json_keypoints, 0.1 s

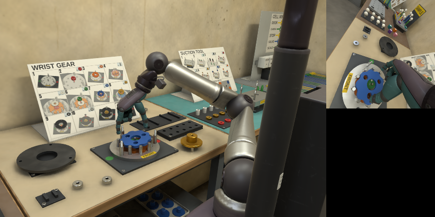R 464 67 943, -3 -13 -99, 37 92 -13, 56, tips 15 -2 125, 15 95 126, 6 43 74, -10 41 66, -22 39 60. Base. Camera -242 604 1338, 68 -65 -34, -68 -73 5
{"arm": {"points": [467.5, 82.3, 1062.1, 450.3, 32.1, 948.0, 478.3, 102.3, 938.3], "thumb": [15.4, -1.8, 125.0], "index": [15.3, 95.5, 125.9], "middle": [6.2, 43.3, 74.3], "ring": [-9.8, 40.7, 66.5], "little": [-21.6, 39.0, 59.9]}, "base": [0.0, 0.0, 0.000]}

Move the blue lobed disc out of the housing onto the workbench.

{"arm": {"points": [469.8, 91.6, 1046.7, 457.2, 39.0, 932.9, 481.4, 111.1, 922.8], "thumb": [14.9, -2.4, 124.8], "index": [14.8, 95.0, 125.7], "middle": [6.2, 44.0, 74.3], "ring": [-9.8, 40.7, 66.6], "little": [-21.3, 39.0, 60.2]}, "base": [-0.1, 0.0, 0.000]}
